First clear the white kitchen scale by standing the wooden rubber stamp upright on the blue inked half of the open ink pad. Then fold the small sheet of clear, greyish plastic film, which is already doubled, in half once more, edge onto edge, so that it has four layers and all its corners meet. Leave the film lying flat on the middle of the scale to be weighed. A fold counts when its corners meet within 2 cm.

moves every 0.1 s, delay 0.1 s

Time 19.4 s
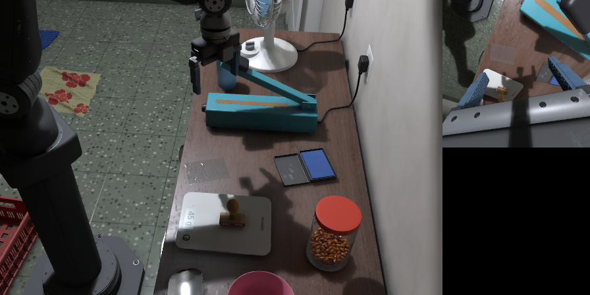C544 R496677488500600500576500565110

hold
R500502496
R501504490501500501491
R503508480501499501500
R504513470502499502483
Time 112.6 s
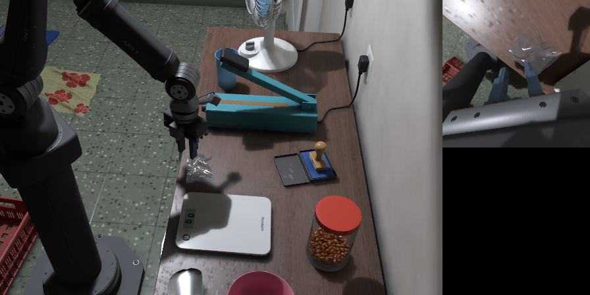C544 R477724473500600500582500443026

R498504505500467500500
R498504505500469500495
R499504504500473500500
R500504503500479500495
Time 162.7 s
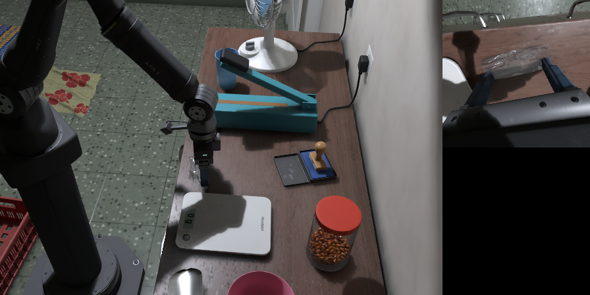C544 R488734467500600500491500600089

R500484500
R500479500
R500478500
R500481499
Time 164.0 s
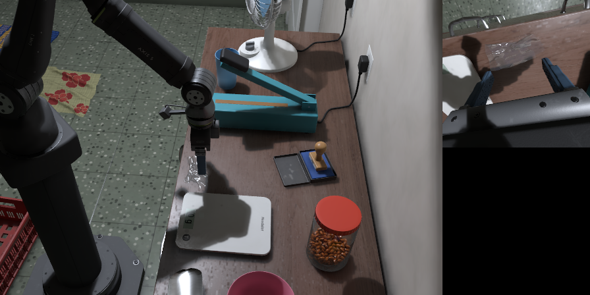C544 R487724468501600498503502600089

R497504511497532496500
R496504512497533496500
R496504512497533496500
R496504511497534496500
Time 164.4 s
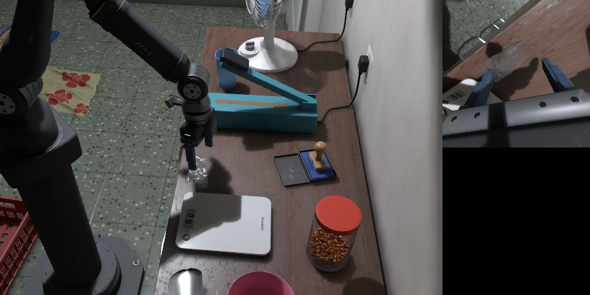C544 R486726472505600493546504589089

R496504511497534495500
R496504511496534495500
R495504512496534496500
R496504510497531496500
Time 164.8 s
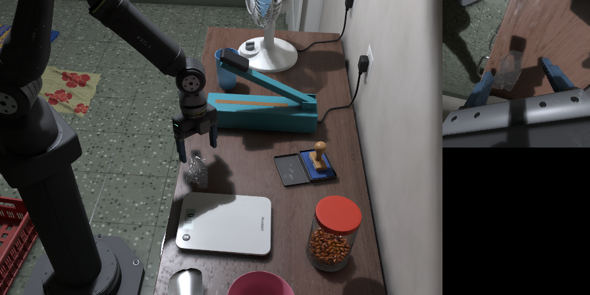C544 R484728477506599485582504557089

R496503509498527496500
R497502507498520497500
R498502505499513499500
R499501502500507500500
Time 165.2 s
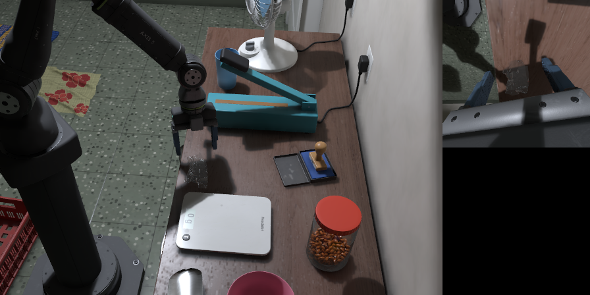C544 R483729480504598479598500522089

hold
hold
hold
R500500500501497500491
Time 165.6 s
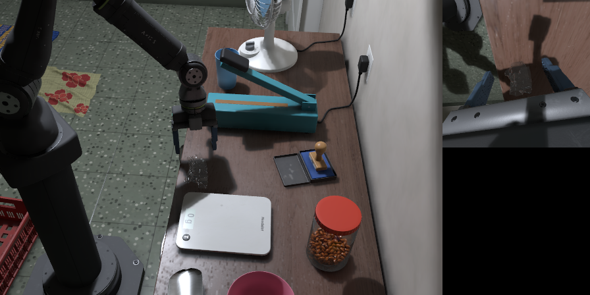C544 R482729481503598479599500516089

R499500499503493501468
R498500497507489502500
R497499495509484503460
R497499494510482503477
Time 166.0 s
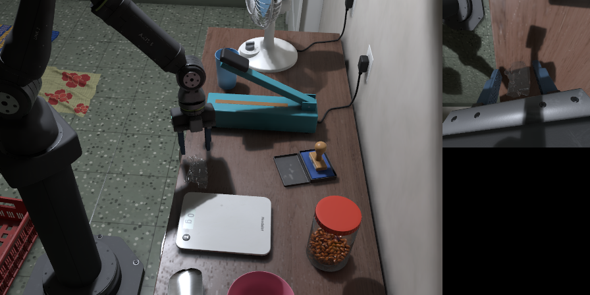C544 R482729480503599486596501528048

R497499495510482503487
R498499496508486503500
R498499498505491502500
R499500499503495501500
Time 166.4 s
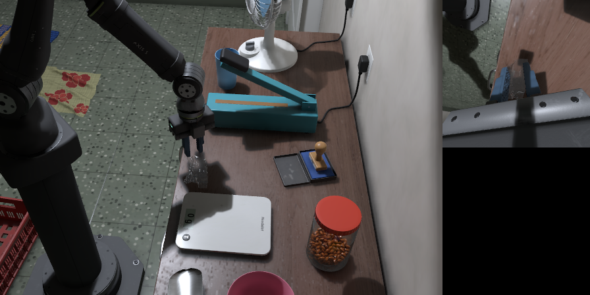C544 R481729478501600498587500549026

hold
hold
R500501500
R500505500
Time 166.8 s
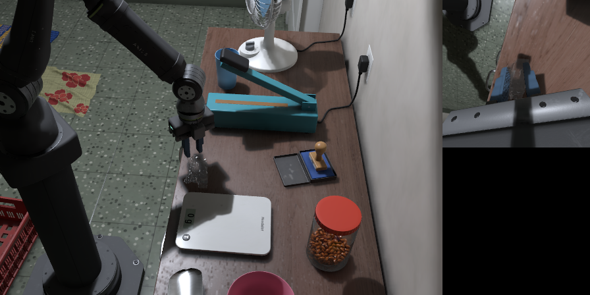C544 R481729478500600500586500551026

R500510500
R499512500
R499512500
R500510500
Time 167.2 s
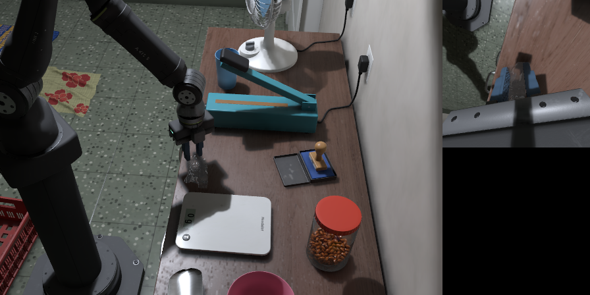C544 R480732478500600500586500551026

R500508500
hold
R500503500500501500504
R502503500500503500500
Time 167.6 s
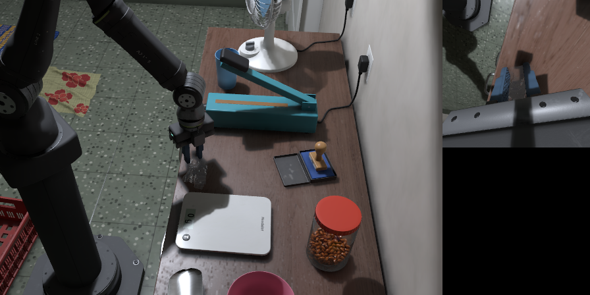C544 R480734478500600500586500551026

R503503501500506500509
R503503501500507500500
R502503500500507500504
R502503500500506500500
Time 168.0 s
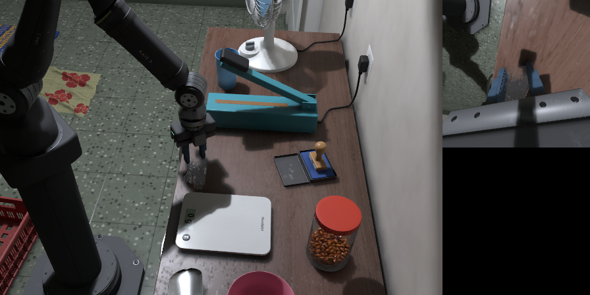C544 R481734478500600499590500544039

R503503500501505500505
R503503500501505500500
R503503500500504500504
R503503500500504500500
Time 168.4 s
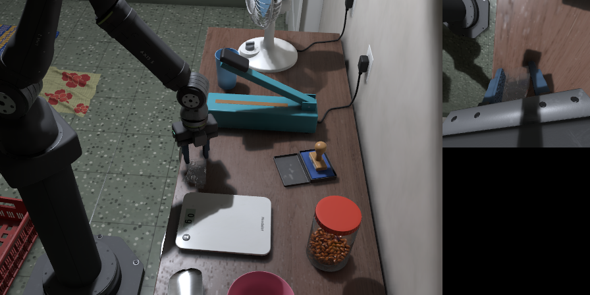C544 R483734478500600500593500537047

R503503500500504500505
R503503500500504500500
R503503501500503500500
hold
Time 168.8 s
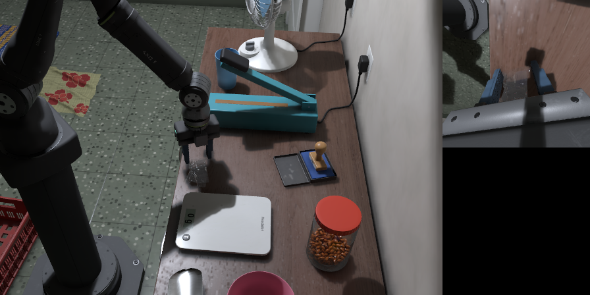C544 R484735478500600500595500532052

hold
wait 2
R500498500
R500493500
R499490498
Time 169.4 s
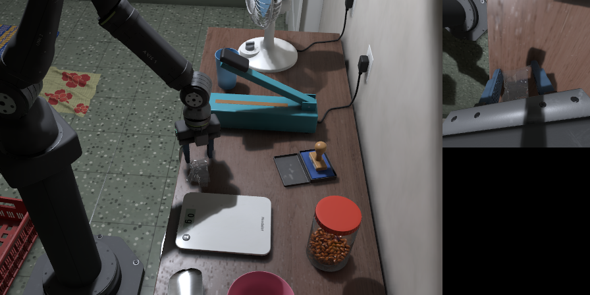C544 R484734478500600500595500532052

R499489496500498500500
R498490494500493500500
R498492492500488500500
R496492487500482500500
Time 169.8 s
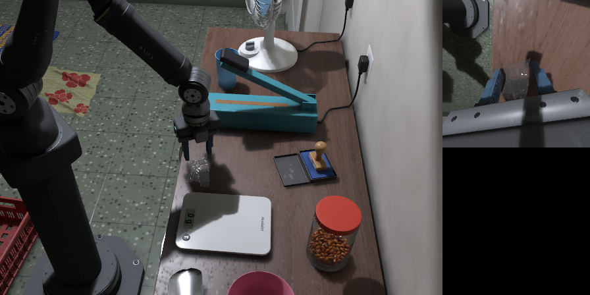C544 R484730477500600500593500538052

R494490482500478500500
R494489481500478500500
R495491483500480500500
R497493487500484500500
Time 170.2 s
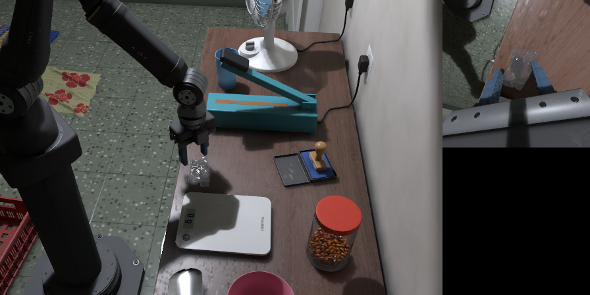C544 R482726470500600500578500563052

R497495492500490500500
R499498496500495500500
hold
hold
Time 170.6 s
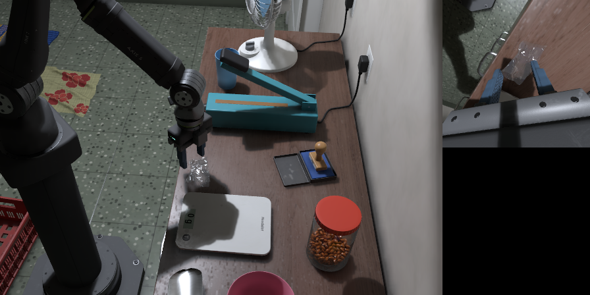C544 R481724467500600500569500573052

hold
R500500502500503500500
R501501504500507500489
R503503508500513500500
R504505511500518500478
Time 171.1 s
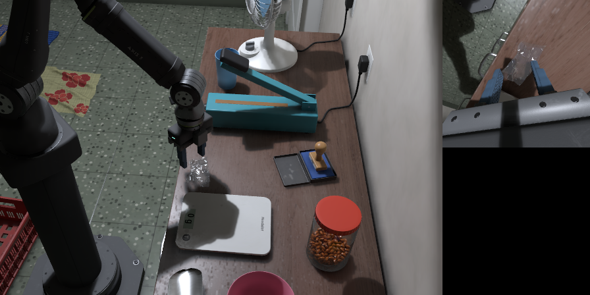C544 R481724467500600500572500569052

R505506513500523500500
R505507514500525500470
R505507515500524500500
R504506513500521500497
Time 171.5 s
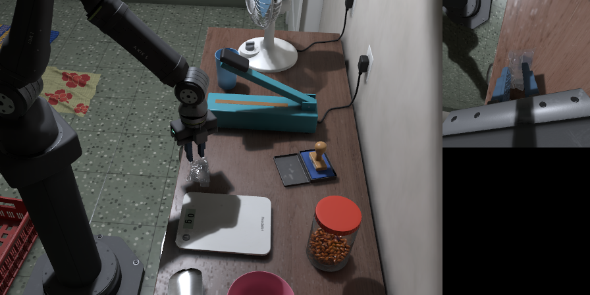C544 R483727472500600500589500545022

R504504509500515500500
R503502505500510500500
R501501502500505500500
hold
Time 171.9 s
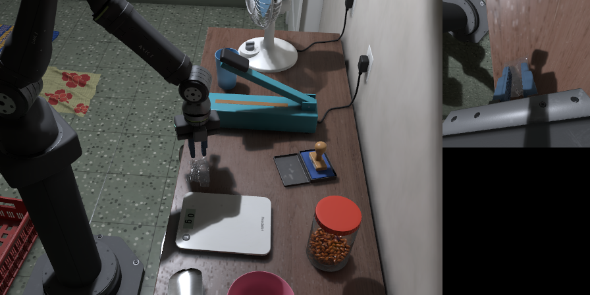C544 R484729476500600500597500523019

hold
R500501500
R500505500
R500510500
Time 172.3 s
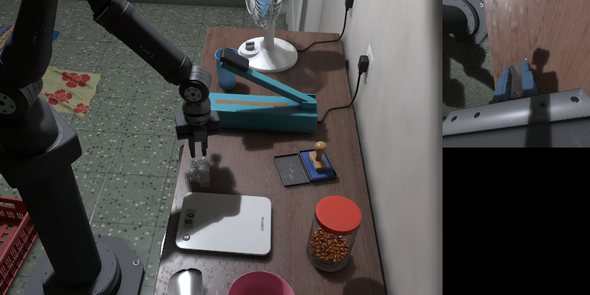C544 R484729477500600500598500522019

R500512500
R500511500
R500509500
R500508500
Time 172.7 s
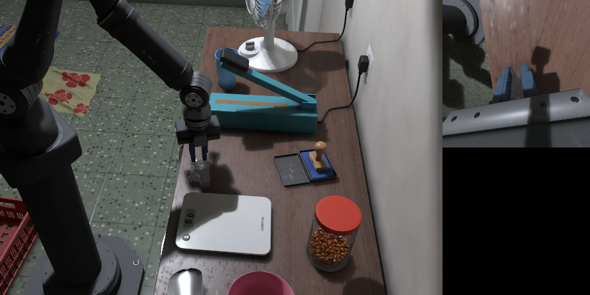C544 R484733477500600500598500522019

R500505500
R499503500500500500505
hold
R498503500500501500510
R496503500
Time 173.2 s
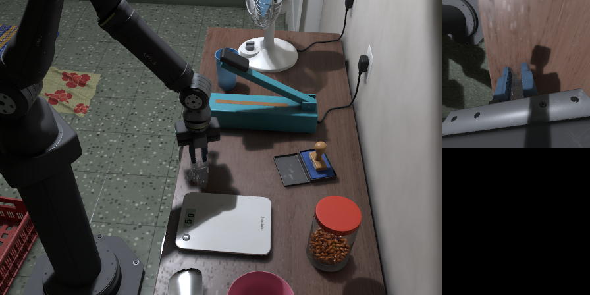C544 R484734477500600500598500522019

R496503500500500500515
R496503500
R496503499501501500505
R496503499
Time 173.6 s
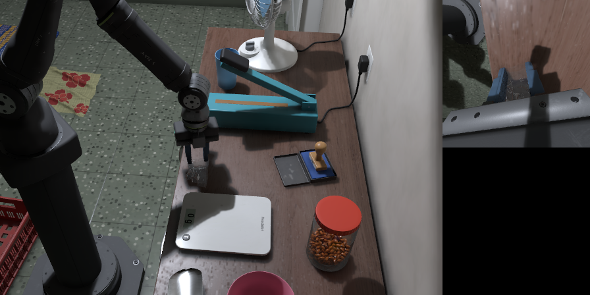C544 R483734477500600499598500521034

R496503499500501500505
R496503500
R496503500500500500505
R496503500
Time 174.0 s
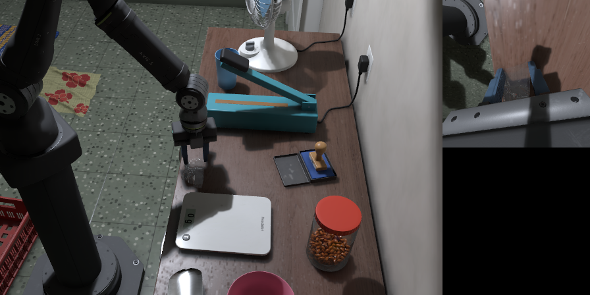C544 R482734476500600500598500520043

R496503499500500500505
R496503499
R496503499
hold
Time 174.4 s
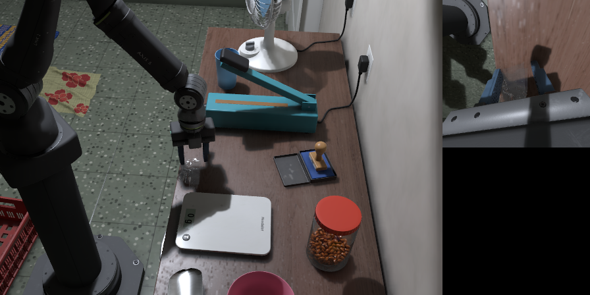C544 R481734476500600499598501520053

hold
hold
hold
R504503498
R509503496501502500500
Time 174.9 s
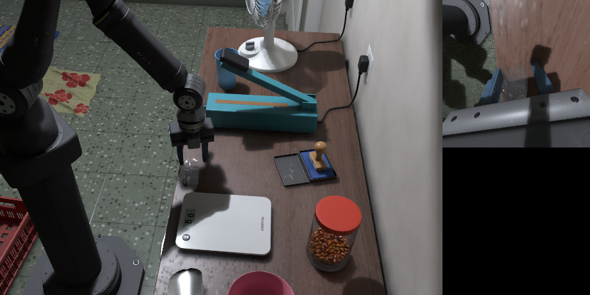C544 R480735476499600499598501520053

R511503493501508499500
R511503492500514499500
R510503491500517499500
R510503491500519499500
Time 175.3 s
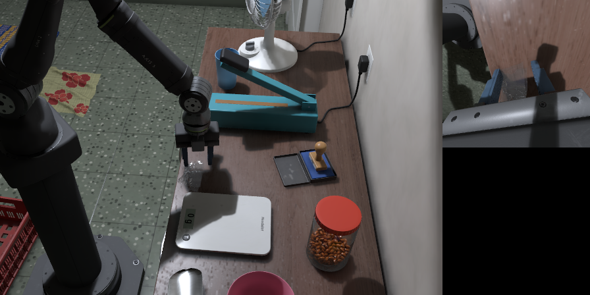C544 R484735473499600500600501507053

R508503491500519499500
R507503492500518499500
R506503492500518499500
R505503493500519499500
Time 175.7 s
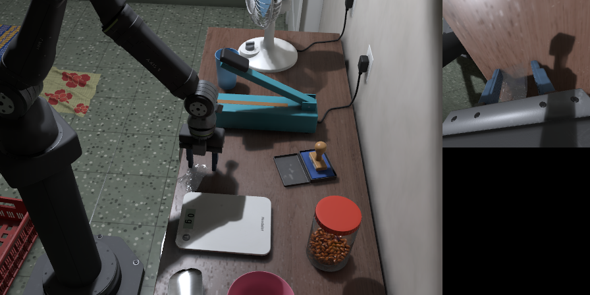C544 R487735470499600500598501481053

R503503494500519499500
R502503494499519499500
R501503494499518499500
R500503494500518499500
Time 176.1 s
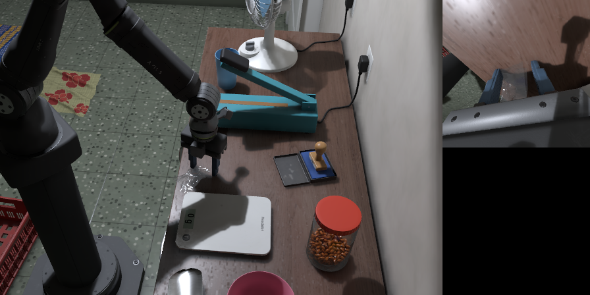C544 R488735468499600500590501456053

R499503495500519499500
R498503495499519499500
R497503496499519499500
R497503496500519499500
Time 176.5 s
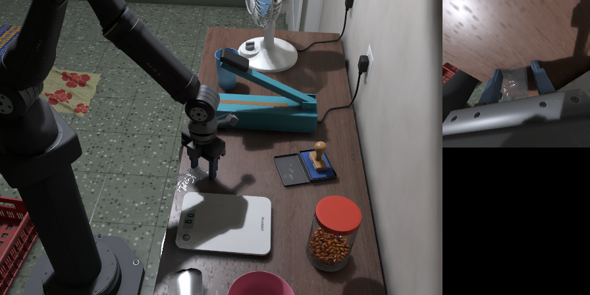C544 R488735466499600500575501434053

R496503497500519499500
R496503497499519499500
R495503497499519499500
R495503497499519499500
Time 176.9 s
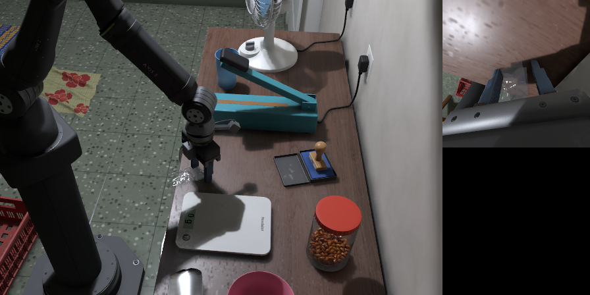C544 R486734464499600500555501417053

R495503498499518500500
R496503498499517500500
R497503499500512500500
hold
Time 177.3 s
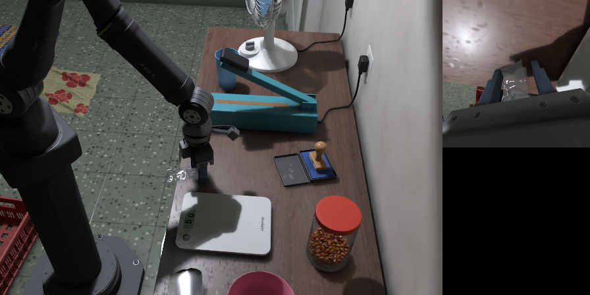C544 R485734463500600500534500406053

hold
hold
R497503499
R495503499
R492503499
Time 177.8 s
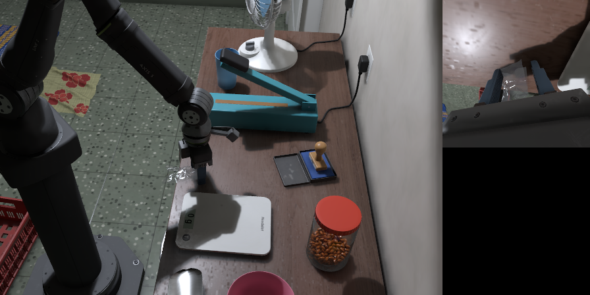C544 R484735463500600501532501405053

R490503499
R489503498
R490503498
R492503499
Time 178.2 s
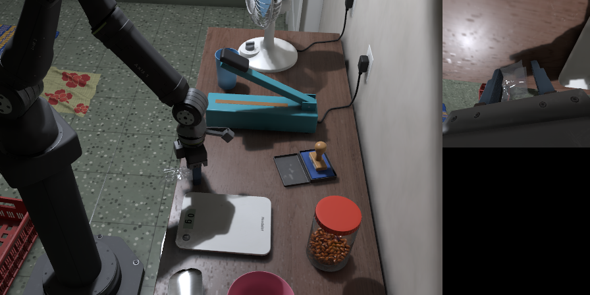C544 R481735463500600501532501405053

R494503499
hold
hold
R501503500
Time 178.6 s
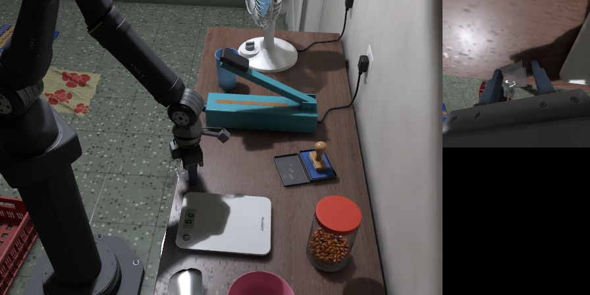C544 R479735463500600501532501405053

R503503500
R505503500
R507503500
R507503501
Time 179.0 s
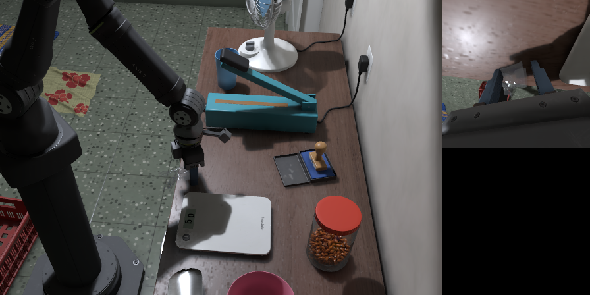C544 R480735463499600501532501405053

R505503501
hold
hold
R501503500
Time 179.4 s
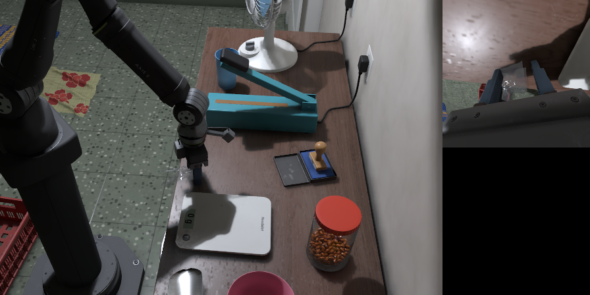C544 R482735463499600501532501405053

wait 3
R503503500
R505503500
R506503501
R505503501
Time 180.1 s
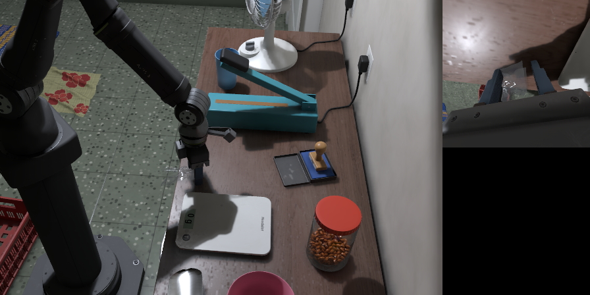C544 R483735463499600501532501405053

hold
R502502500
R501499500
R500494500499500499497
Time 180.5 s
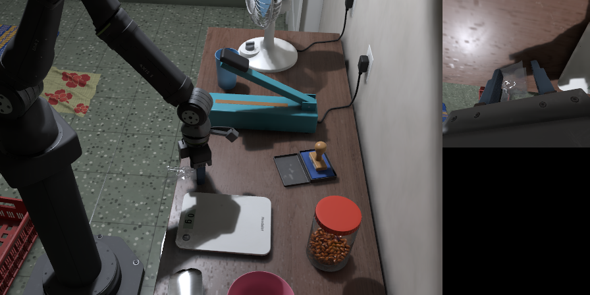C544 R484735463499600501532501405053

R499487499
R499483499499499500496
R499488499500492500500
R498493500500484500497
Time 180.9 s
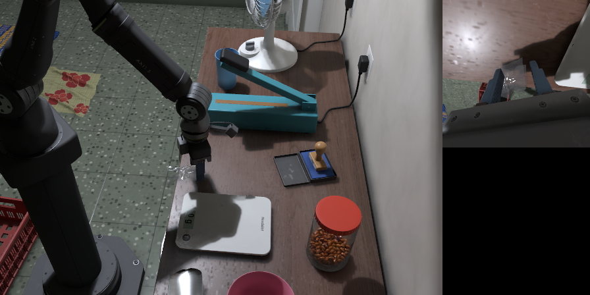C544 R484730463500600500532500405049

R498497499500477500500
R498498499500474500496
R497499499500473500500
R497499499500472500496
